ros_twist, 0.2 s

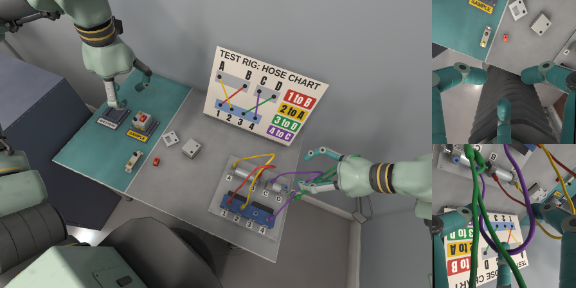R 552 -117 282, -3 54 -84, -31 79 53, 65, tips 0 -41 146, 35 20 147, -35 20 146. L 354 352 378, 0 -1 -100, 95 -31 0, 44, tips 0 31 133, 26 -15 133, -26 -15 133. Base. Camera 223 -6 765, 41 25 -88, 65 -76 9

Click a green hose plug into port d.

right_twist: {linear: {x: 0.000, y: -0.003, z: 0.004}, angular: {x: 0.00, y: 0.00, z: 0.00}}
right_gripper: {position: 0.067}
right_thumb: {thumb_x: 0.000, thumb_y: -0.005, thumb_z: 0.001}
right_index: {index_x: 0.011, index_y: 0.003, index_z: 0.001}
right_middle: {middle_x: -0.010, middle_y: 0.005, middle_z: 0.000}
left_twist: {linear: {x: 0.000, y: 0.000, z: 0.000}, angular: {x: 0.00, y: 0.00, z: 0.00}}
left_gripper: {position: 0.044}
left_thumb: {thumb_x: 0.000, thumb_y: 0.000, thumb_z: 0.000}
left_index: {index_x: 0.000, index_y: 0.000, index_z: 0.000}
left_middle: {middle_x: 0.000, middle_y: 0.000, middle_z: 0.000}
cmd_vel: {linear: {x: 0.000, y: 0.000}, angular: {z: 0.00}}
